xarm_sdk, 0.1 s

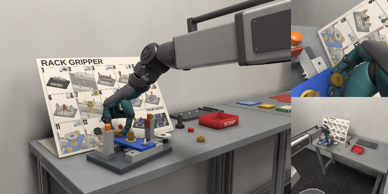R 753 31 64, -1 0 -100, 86 52 -1, 23, tips 15 27 122, 24 64 123, 6 64 123, -8 31 79, -18 32 70. Camera 165 490 280, 71 -69 -16, -70 -72 -1
arm.set_servo_cartesian([752.6, 30.6, 63.6, -179.7, -0.4, 121.2])
arm.set_gripper_position(206)
arm.move_thumb(14.6, 26.6, 121.9)
arm.move_index(23.8, 63.8, 123.0)
arm.move_middle(6.1, 64.3, 122.6)
arm.move_ring(-8.3, 31.4, 78.7)
arm.move_little(-18.0, 32.2, 70.5)

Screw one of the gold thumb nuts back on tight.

arm.set_servo_cartesian([752.3, 31.3, 63.6, -179.9, 0.1, 104.7])
arm.set_gripper_position(191)
arm.move_thumb(14.6, 27.6, 121.9)
arm.move_index(23.8, 62.8, 123.0)
arm.move_middle(6.1, 65.3, 122.6)
arm.move_ring(-8.3, 31.3, 78.3)
arm.move_little(-17.9, 32.4, 71.0)
